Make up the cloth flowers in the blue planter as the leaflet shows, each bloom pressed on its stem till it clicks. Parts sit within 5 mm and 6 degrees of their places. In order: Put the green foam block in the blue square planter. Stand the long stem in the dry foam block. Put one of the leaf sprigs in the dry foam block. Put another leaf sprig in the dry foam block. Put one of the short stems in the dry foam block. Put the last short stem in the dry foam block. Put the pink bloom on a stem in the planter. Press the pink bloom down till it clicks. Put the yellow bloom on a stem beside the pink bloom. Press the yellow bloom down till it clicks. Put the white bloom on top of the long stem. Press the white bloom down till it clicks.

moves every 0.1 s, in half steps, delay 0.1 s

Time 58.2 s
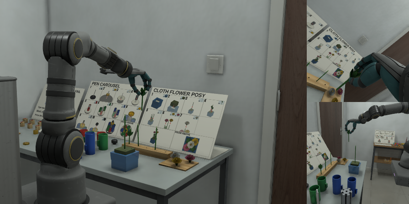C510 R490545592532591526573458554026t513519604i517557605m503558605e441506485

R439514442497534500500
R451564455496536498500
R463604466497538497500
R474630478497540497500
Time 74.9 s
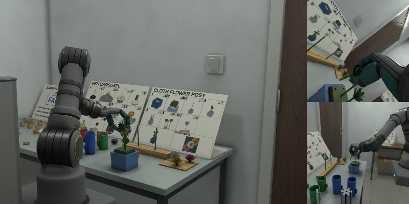C510 R474585593553585505582447522019t513522604i518554605m504554605e444517518

hold
R503496500
hold
hold
hold
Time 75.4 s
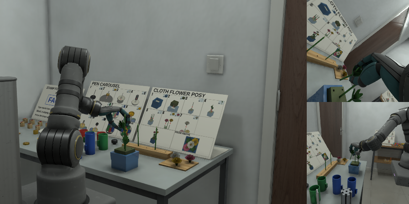C510 R475584594553585505582447522019t513522604i518554605m504554605e444517517

hold
R500496497496500498500
R502492496490500498500
R502488493483500496500
R505484490479500495500
R505484490479500495500
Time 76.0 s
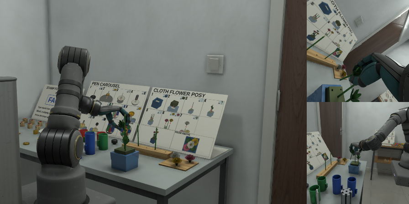C510 R475583593554584500582448525019t513522604i518554605m504554605e444517517

R503486492482500495500
R503490494487500498500
hold
hold
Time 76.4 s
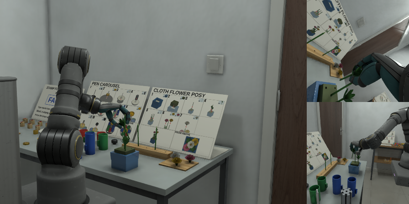C510 R475581591556583493580448530019t513522604i518554605m504554605e444517517

hold
R501500499
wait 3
R501500501499500499500
R498500504494500497500
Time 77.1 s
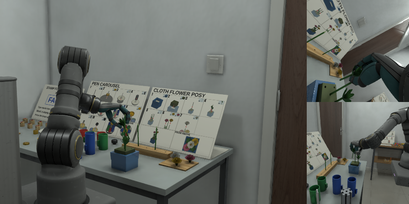C510 R475581591556583492580449530019t513522604i518554605m504554605e444517517

R497500508489500494500
R495502510486500494500
R495502510485500495500
R497502508487500495500
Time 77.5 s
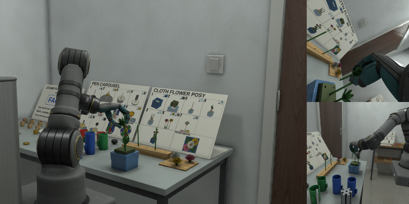C510 R474581593558580487579448533019t513522604i518554605m504554605e443519520

R497504506
R500510503
R501512501i500499500
R503514500
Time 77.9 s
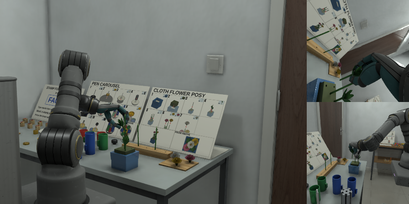C510 R474582593559579484578448535019t513522604i518554605m504554605e443520522

R503514500
R501514499
R501510499t500501500
R501506499
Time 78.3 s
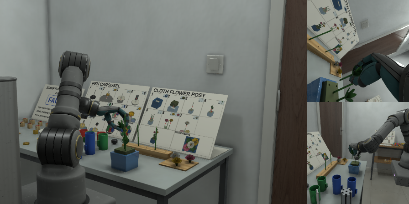C510 R474584593559579484578448535019t513522604i518553605m504554605e443521523

hold
hold
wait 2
Ri500498500
hold
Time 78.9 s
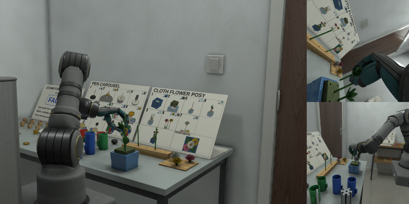C510 R474585593559579484578448535019t513522604i518553605m504554605e443521523

Rm500499500
Rt500502500
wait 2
R501514499
R501530499
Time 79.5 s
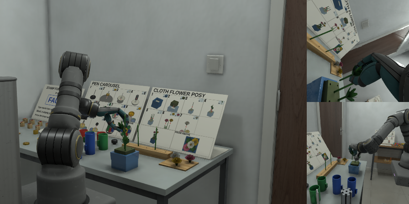C510 R474585593559579484578448535018t513523604i518553605m504553605e443521523

R501542499
R503544500
R503534500
hold
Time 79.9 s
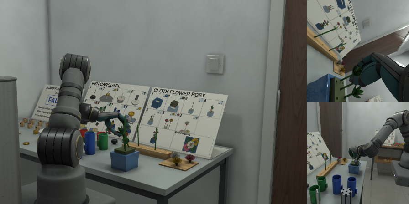C510 R474591593560579484578448535018t513523604i518553605m504553605e443524526

R501508499i500498499m500499500
Ri500499500
Rt499501500
Ri500499500
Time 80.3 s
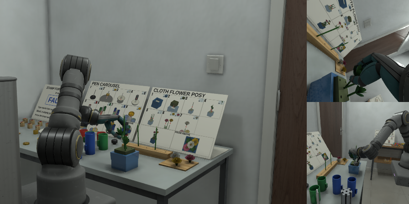C510 R474592593560579484578448535016t513524604i518552605m504553605e443524526

Rt500502500
Rm500499500
hold
Ri500498500
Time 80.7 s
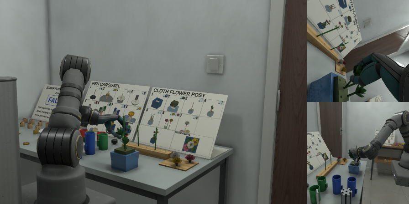C510 R474592593559579484578448535014t513525604i518552605m504552605e443524526

hold
hold
R501494504m500499500
R499486511
R498478518
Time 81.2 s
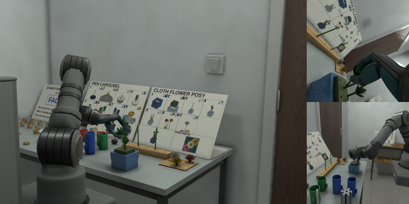C510 R474592594559579484578448535014t513525604i518552605m504551605e443524526

R493472522
R492470524
R492474521
R497482514t500502499i500498499
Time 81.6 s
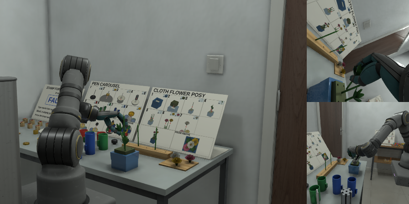C510 R472588597559579484578448535013t513525604i518550605m504551605e442525527

hold
hold
Rt500501500
R501498499
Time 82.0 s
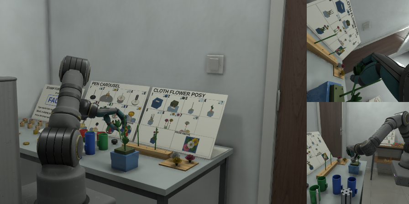C510 R472586598559579484578448535011t513527604i518549604m504551605e442525527

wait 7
R503496503500494503500
R503490506501488507500
R504484513501478516500
R504478516500470521500
